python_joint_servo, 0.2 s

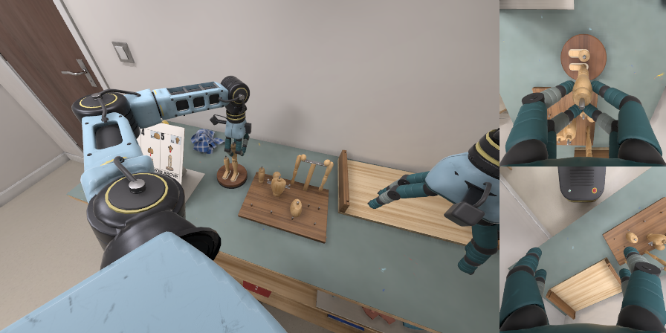R joints 93 11 -66 92 94 -115 -8, 411 7 325, 0 0 -100, 0 100 0, 112, tips 19 -66 131, 19 66 131, -19 66 131, -19 -66 131. L joints 76 93 -79 102 -90 87 41, 390 496 158, 0 0 -100, 84 54 0, 20, tips 19 18 131, 19 -18 131, -19 -7 128, -19 8 128. Torso joints 706. Base. Head 52 46. Camera 104 66 607, 43 55 -72, 78 -62 0
right.servo_j([1.616, 0.196, -1.147, 1.607, 1.634, -2.001, -0.138])
right.gripper.move(0.112)
right.move_thumb(0.019, -0.066, 0.131)
right.move_index(0.019, 0.066, 0.131)
right.move_middle(-0.019, 0.066, 0.131)
right.move_ring(-0.019, -0.066, 0.131)
left.servo_j([1.329, 1.626, -1.382, 1.775, -1.570, 1.517, 0.722])
left.gripper.move(0.020)
left.move_thumb(0.019, 0.018, 0.131)
left.move_index(0.019, -0.018, 0.131)
left.move_middle(-0.019, -0.007, 0.128)
left.move_ring(-0.019, 0.008, 0.128)
torso.move(0.706)
base.move(0.000, 0.000, 0.000)
head.move(0.900, 0.798)

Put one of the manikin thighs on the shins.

left.servo_j([1.323, 1.626, -1.387, 1.776, -1.572, 1.506, 0.723])
left.gripper.move(0.005)
left.move_thumb(0.019, 0.011, 0.129)
left.move_index(0.019, -0.006, 0.127)
head.move(0.899, 0.798)
